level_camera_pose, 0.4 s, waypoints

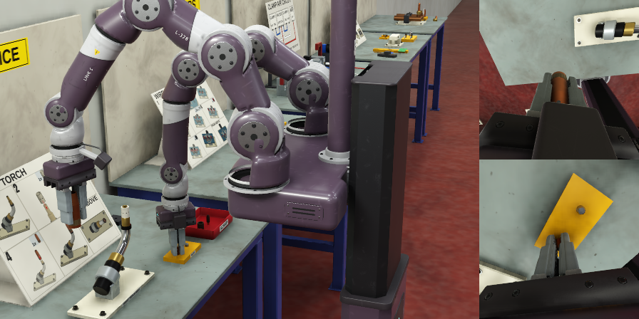R -175 841 1772, 0 100 0, 94 0 33, 8. L -348 585 1402, 0 100 0, 62 0 78, 25. Base. Camera 1668, 0 32 95, 100 1 0
R456710693500600500594500533008 L413646600500600500562500578025 B500500500

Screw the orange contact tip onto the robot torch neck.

R456709693500600500594500533000 L413646600500600500562500578000
